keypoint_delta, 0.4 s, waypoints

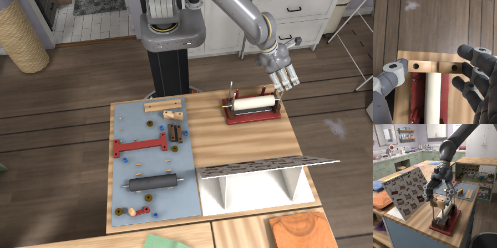R 345 833 756, 50 87 6, 12 0 -99, 80, tips 0 -53 176, 30 43 178, 0 51 178, -30 43 178. Base. Camera 1055, -3 84 54, 100 4 0

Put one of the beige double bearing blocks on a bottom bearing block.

R499509500504498484500498516t500504500i500500500m500494500r500500500 B500500500
